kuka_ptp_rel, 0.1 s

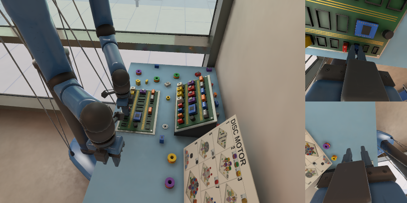R joints 40 -5 116 0 -112 51, 323 -418 189, 0 0 -100, -100 1 0, 30. L joints -60 -1 85 0 -84 64, 255 -81 38, 1 0 -100, 8 -100 0, 11. Torso joints 830. Base. Camera 513 -674 761, -14 69 -72, 98 19 0

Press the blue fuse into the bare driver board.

L: PTP_REL {A1 -0.09, A2 0.03, A3 -0.22, A4 -0.01, A5 0.18, A6 0.09}
L: GRIP(0.0)
